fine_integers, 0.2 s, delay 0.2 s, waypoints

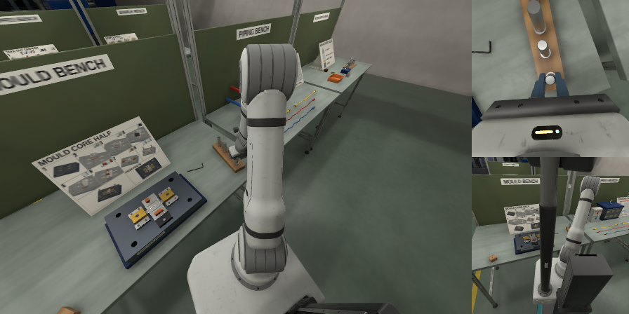R 509 -176 85, 40 -1 -92, -2 -100 0, 19. Base. Head -29 47. Camera -6 112 714, 60 -33 -73, -48 -88 0
50853,-17550,8527,30720,-298,6398,1925,0,0,0,-5008,8183

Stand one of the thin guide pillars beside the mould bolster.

50830,-17414,10502,30663,-285,6328,0,0,1,-13,-4997,8200
